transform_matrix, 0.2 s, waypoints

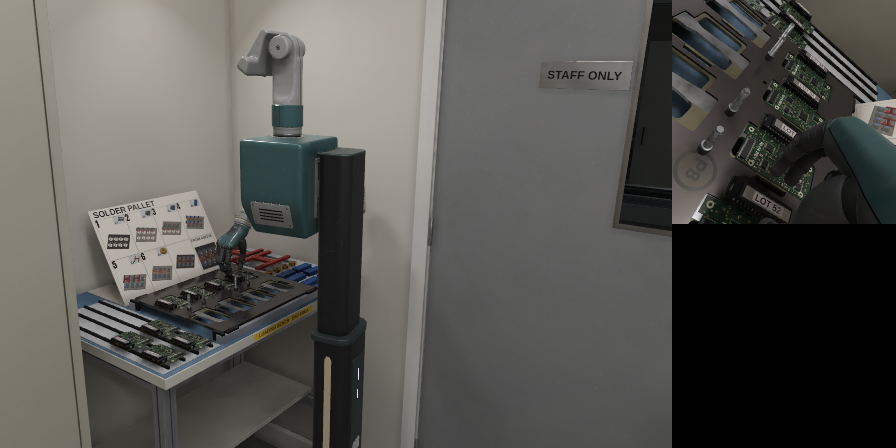R 380 -250 62, 1 0 -100, 20 98 0, 35, tips 15 21 124, 24 71 126, 7 71 125, -10 41 62, -22 40 56. Base. Camera -602 1187 669, 39 -89 -26, -91 -41 2
matrix: -0.980 0.198 0.005 0.380 0.198 0.980 0.001 -0.250 -0.005 0.002 -1.000 0.062; gripper: 0.035; thumb: 0.015 0.021 0.124; index: 0.024 0.071 0.126; middle: 0.007 0.071 0.125; ring: -0.010 0.041 0.062; little: -0.022 0.040 0.056
base: 0.000 0.000 0.000

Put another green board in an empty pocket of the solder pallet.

matrix: -0.980 0.198 0.004 0.380 0.198 0.980 0.002 -0.250 -0.004 0.002 -1.000 0.109; gripper: 0.036; thumb: 0.015 0.022 0.124; ring: -0.010 0.040 0.065; little: -0.021 0.040 0.059
